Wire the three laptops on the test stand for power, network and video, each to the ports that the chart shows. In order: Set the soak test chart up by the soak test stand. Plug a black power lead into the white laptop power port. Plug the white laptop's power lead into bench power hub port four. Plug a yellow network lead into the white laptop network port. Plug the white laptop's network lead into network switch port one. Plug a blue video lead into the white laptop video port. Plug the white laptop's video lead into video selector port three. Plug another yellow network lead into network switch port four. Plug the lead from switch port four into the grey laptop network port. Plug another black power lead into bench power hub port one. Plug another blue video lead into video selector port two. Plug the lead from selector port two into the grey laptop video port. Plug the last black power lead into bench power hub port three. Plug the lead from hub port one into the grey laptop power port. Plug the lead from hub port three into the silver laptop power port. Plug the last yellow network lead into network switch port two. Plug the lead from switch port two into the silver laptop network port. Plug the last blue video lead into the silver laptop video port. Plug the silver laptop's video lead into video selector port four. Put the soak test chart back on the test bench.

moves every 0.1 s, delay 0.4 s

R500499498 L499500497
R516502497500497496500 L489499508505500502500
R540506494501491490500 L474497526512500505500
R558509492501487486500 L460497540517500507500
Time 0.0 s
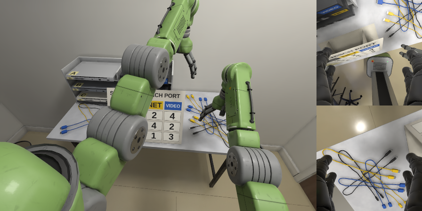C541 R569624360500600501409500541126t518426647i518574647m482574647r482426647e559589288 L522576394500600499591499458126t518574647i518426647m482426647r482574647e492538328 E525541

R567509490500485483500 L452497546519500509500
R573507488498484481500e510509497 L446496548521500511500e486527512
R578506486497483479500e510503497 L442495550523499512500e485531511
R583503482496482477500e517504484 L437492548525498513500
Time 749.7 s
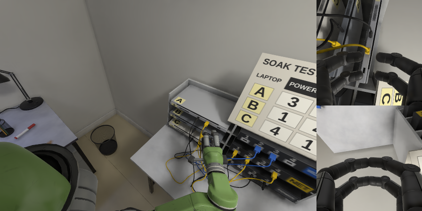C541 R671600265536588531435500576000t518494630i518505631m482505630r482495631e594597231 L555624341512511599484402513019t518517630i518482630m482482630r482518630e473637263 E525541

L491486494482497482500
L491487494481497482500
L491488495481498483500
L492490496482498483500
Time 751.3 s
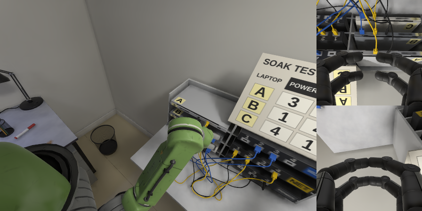C541 R671600265536588531435500576000t518494630i518505631m482505630r482495631e594597231 L544609333546569556423499564019t518517630i518482630m482482630r482518630e471623268 E525541

B494479491
B492470488
B490462484
B487456481
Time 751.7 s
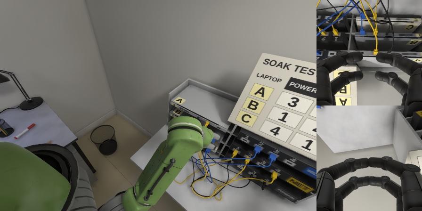C541 R671600265536588531435500576000t518494630i518505631m482505630r482495631e594597230 L544609333546569556423499564019t518517630i518482630m482482630r482518630e472623268 E525541

B485451479
B485446477
B484443475
B483441474
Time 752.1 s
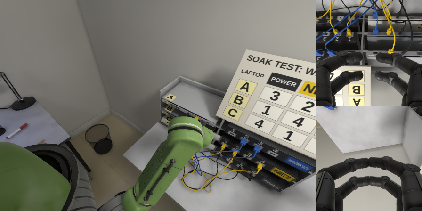C541 R671600264537588531435501576000t518494630i518505631m482505630r482495631e595597230 L544609333546569556423499564019t518517630i518482630m482482630r482518630e472623267 E525541

B482440474
B483441475
B483443476
L497499500500500499500 B484446477
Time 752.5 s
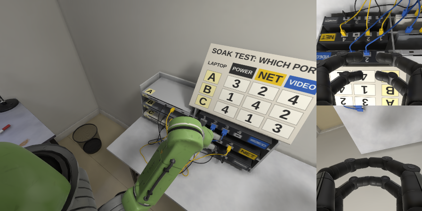C541 R671600264536588531435500576000t518494630i518505631m482505630r482495631e594597230 L544609333546569556423499564019t518517630i518482630m482482630r482518630e472623268 E525541

B486450478
B488456481
B490463484
L497500501 B492470487
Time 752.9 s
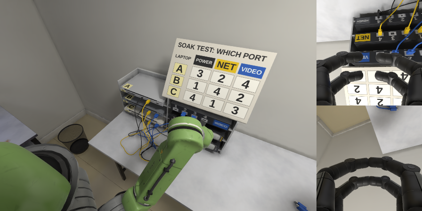C541 R671600265536588531435500576000t518494630i518505631m482505630r482495631e593597231 L543609333545569556423499564019t518517630i518482630m482482630r482518630e471623268 E525541

B494479491
B496487495
hold
hold
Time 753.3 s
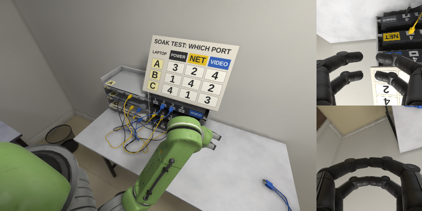C541 R670600265536588531435500576000t518494630i518505631m482505630r482495631e593597231 L543609334546569556423499564019t518517630i518482630m482482630r482518630e470623269 E525541

hold
hold
hold
hold
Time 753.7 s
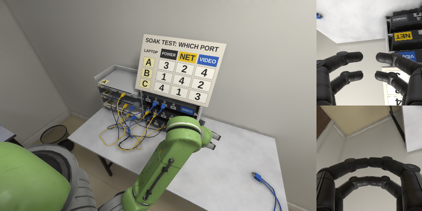C541 R670600265536588531435500576000t518494630i518505631m482505630r482495631e593597232 L543609334546569556423499564019t518517630i518482630m482482630r482518630e470623269 E525541

hold
hold
hold
hold
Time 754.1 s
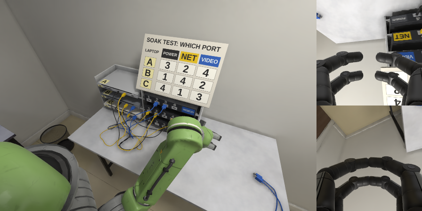C541 R671600265536588531435500576000t518494630i518505631m482505630r482495631e594597230 L544609333546569556423499564019t518517630i518482630m482482630r482518630e472623268 E525541

R497503506500496499500t501515489i500478482m500478483r500522482 L493500504500497500500
R494508514501491499500t501507493i500487489m500487490r500513489 L486501509500492500500
R490514526502484499500t500495499i500503497m500503497r500497497 L474503518501486499500
R487520537503477498500t500488500i500513500m500513500r500488500 L464504526501481499500
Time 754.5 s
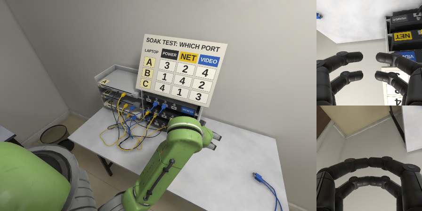C541 R671600265536588531435500576000t518494630i518505631m482505630r482495631e594597231 L544609333546569556423499564019t518517630i518482630m482482630r482518630e471623268 E525541

R486524545503473498500r500488501 L457505532501477500500
R485526547503471498500 L455505534502475500500
R486526546504470498500m500504501 L454505533502474500500
R486526544505470499500 L454504531502474500500
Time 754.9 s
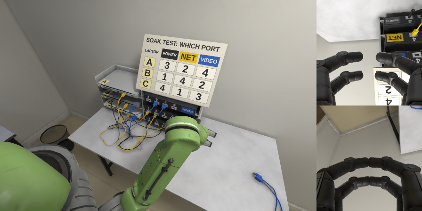C541 R669602269534587535428500570000t519494630i518505630m482505630r482495630e593600232 L540609336542569559418499558019t518517630i518482630m482482630r482518630e470624268 E525541

R484529539505472499500 L452503530501477500500
R482532532504475499500 L450501530500480500500
R479536521503480500500 L447498527498485500500
R477540512502484500500 L445495524497490500500
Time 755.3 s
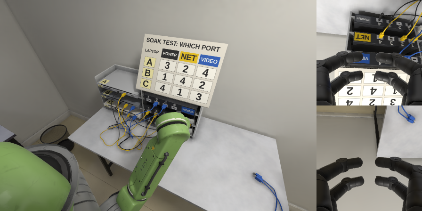C541 R663615291517585550405500531019t519482630i518517631m482517630r482483631e595607236 L519612352517567572403500523019t518517630i518482630m482482630r482518630e468625268 E525541

R474543505501486500500 L442493522496494500500e495493516
R472544501501487500500 L441491522495495500500e493490520
R471546499501487500500 L441492522495496500500e491488522
R472545500501487500500 L441493521495496500500e489486522
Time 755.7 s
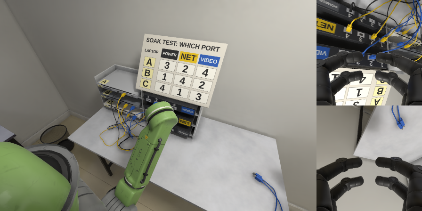C541 R655629305497582557400500494020t519482630i518518631m482518631r482482631e595613240 L497612365496568573400500495019t518517630i518482630m482482630r482518630e467624272 E525541

R474542500500488500500e491513498 L444495519495496500500e487488524
R477537500500489500500e493506499 L450495517495496499500e487492527
R482528499501492500500 L462496513497497499500
R488518498501495500500 L475497508498498500500
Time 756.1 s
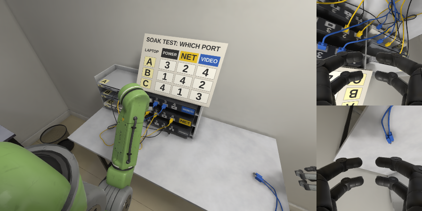C541 R644648307485581557403500474020t519482630i518518631m482518631r482482631e589623238 L473609374491573567401500488019t518517630i518482630m482482630r482518630e464619279 E525541

R494508498 L488497503
hold
hold
hold
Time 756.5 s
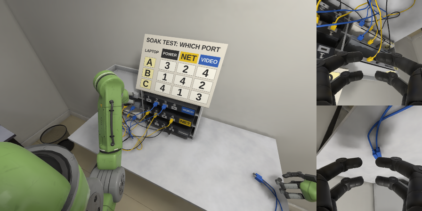C541 R635663307476581554408500460020t519482630i518518631m482518631r482482631e583629236 L453608381489578562401500483019t518517630i518482630m482482630r482518630e459616289 E525541

L499500499
hold
R500499499
hold
